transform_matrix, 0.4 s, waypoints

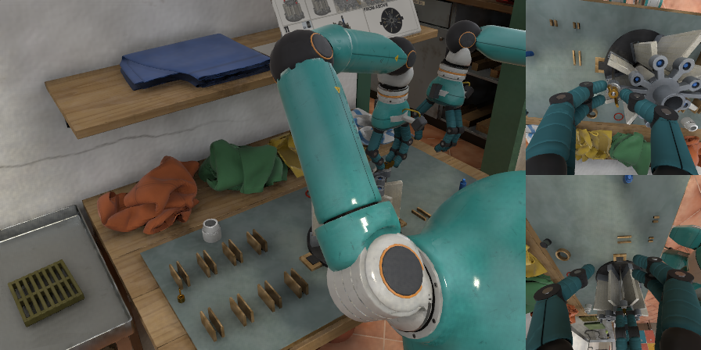R 428 -252 193, 0 26 -97, -100 0 0, 53, tips 0 -36 145, 12 35 146, -12 35 146. L 408 -97 199, 0 0 -100, -4 100 0, 19, tips 0 18 145, 12 -17 146, -12 -19 146. Base. Camera -257 574 753, 74 -41 -53, -51 -86 -6
right matrix: -0.001 -1.000 -0.001 0.428 -0.966 0.001 0.259 -0.252 -0.259 0.001 -0.966 0.193; gripper: 0.053; thumb: 0.000 -0.036 0.145; index: 0.012 0.035 0.146; middle: -0.012 0.035 0.146
left matrix: -0.999 -0.045 0.003 0.408 -0.045 0.999 0.001 -0.097 -0.003 0.001 -1.000 0.199; gripper: 0.019; thumb: 0.000 0.018 0.145; index: 0.012 -0.017 0.146; middle: -0.012 -0.019 0.146
base: 0.000 0.000 0.000

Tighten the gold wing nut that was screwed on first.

right gripper: 0.054; index: 0.012 0.036 0.146
left gripper: 0.007; thumb: 0.000 0.012 0.146; index: 0.012 -0.011 0.147; middle: -0.012 -0.013 0.146
